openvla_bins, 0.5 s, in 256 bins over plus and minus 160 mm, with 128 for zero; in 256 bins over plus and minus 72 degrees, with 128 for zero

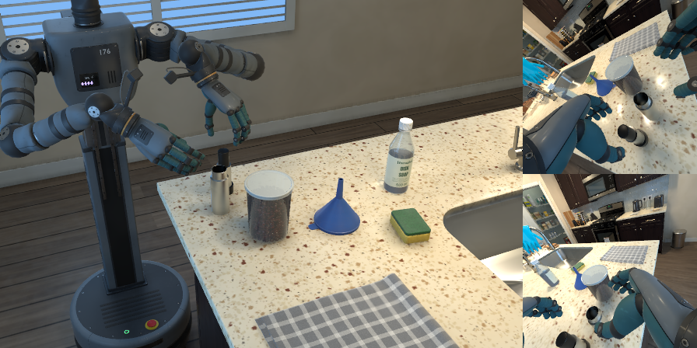R -164 -55 1301, 66 30 69, 54 46 -71, 72, tips 15 3 124, 21 90 125, 4 90 125, -12 91 122, -27 93 108. L -94 -97 1430, -1 84 54, -84 -30 45, 67, tips 15 -6 125, 21 -88 125, 4 -88 125, -13 -89 122, -28 -91 108. Camera 859, 1 -84 -54

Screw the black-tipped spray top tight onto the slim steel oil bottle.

129 131 130 128 128 128 190 128 128 128 128 128 128 128 128 128 128 128 128 128 128 128 128 128 128 128 128 128 180 128 128 128 128 128 128 128 128 128 128 128 128 128 128 128
